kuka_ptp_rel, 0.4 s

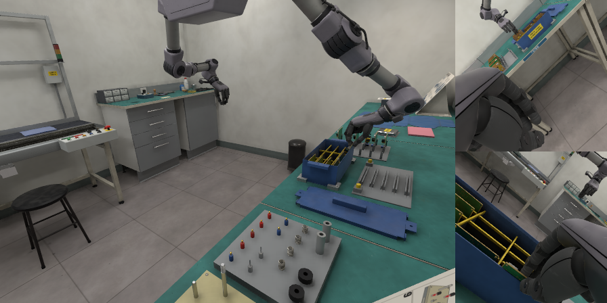R joints 22 35 27 73 -96 -140, 297 -471 101, -1 21 -98, -10 97 21, 0, tips 15 41 124, 21 56 125, 5 55 125, -12 43 56, -28 40 51. L joints 8 26 86 68 -96 -95, 408 324 196, 5 -9 -99, 10 99 -9, 8, tips 15 -35 124, 21 -58 125, 5 -58 125, -11 -40 66, -27 -38 59. Torso joints 707. Base. Camera -670 -659 427, 69 62 -36, 65 -76 -6

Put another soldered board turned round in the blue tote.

R: PTP_REL {A1 -0.73, A2 0.07, A3 1.18, A4 0.46, A5 -0.04, A6 0.60}
R: GRIP(8.5)
R: SET_thumb({thumb_x 0.0, thumb_y -5.0, thumb_z 0.4})
R: SET_index({index_x 0.2, index_y 4.6, index_z 0.3})
R: SET_middle({middle_x 0.0, middle_y 5.7, middle_z 0.1})
L: GRIP(8.0)
